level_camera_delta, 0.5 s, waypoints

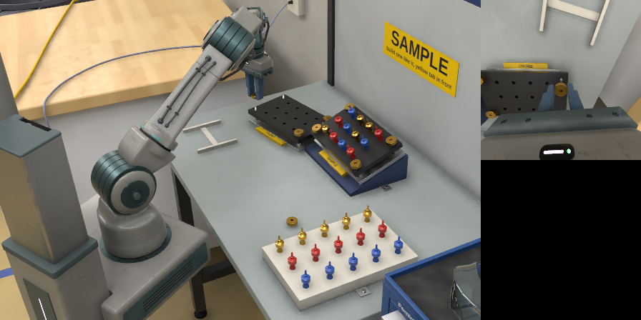R -21 884 1681, 0 100 -1, -67 0 74, 25. Base. Camera 1782, -4 55 83, 100 7 0

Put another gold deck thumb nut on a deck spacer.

R499525500500500500475 B501500500
